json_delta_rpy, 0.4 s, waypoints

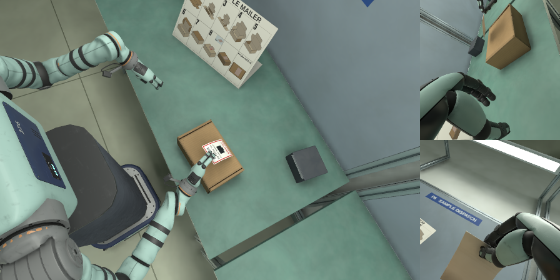R 457 -166 170, 91 34 -25, 26 1 96, 0, tips 13 37 103, 17 45 104, 3 45 104. L 421 189 142, 22 4 -98, -55 83 -9, 39, tips 13 -13 104, 18 -65 105, 3 -65 105. Base. Camera 251 -303 971, 27 21 -94, 84 -53 12

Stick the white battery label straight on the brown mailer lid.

{"right": {"position": {"x": -0.8, "y": 0.9, "z": 1.1}, "rotation": {"roll": -0.1, "pitch": 0.0, "yaw": 0.0}, "thumb": {"thumb_x": -0.6, "thumb_y": 11.1, "thumb_z": -4.9}, "index": {"index_x": -0.4, "index_y": -7.9, "index_z": -3.1}, "middle": {"middle_x": 0.3, "middle_y": -4.2, "middle_z": -2.0}}, "left": {"position": {"x": 32.7, "y": -89.3, "z": 5.6}, "rotation": {"roll": 3.2, "pitch": -2.7, "yaw": -9.0}, "grip": 0.41, "thumb": {"thumb_x": 0.0, "thumb_y": -2.5, "thumb_z": 0.0}, "index": {"index_x": 0.0, "index_y": 2.6, "index_z": -0.1}, "middle": {"middle_x": 0.0, "middle_y": 2.4, "middle_z": 0.0}}, "base": {"forward": 0.1, "left": -0.1, "turn_left": 0.0}}
